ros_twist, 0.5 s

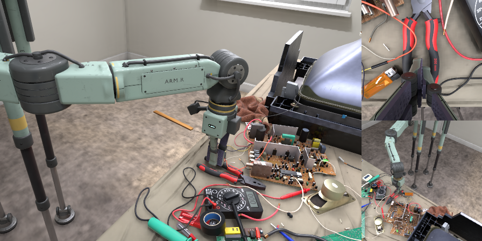R 388 676 35, 0 0 -100, 70 -71 0, 0. Camera 909 444 479, -83 22 -51, 22 97 5

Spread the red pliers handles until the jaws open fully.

twist: {linear: {x: 0.001, y: 0.001, z: -0.025}, angular: {x: 0.00, y: 0.00, z: 0.00}}
gripper: {position: 0.000}
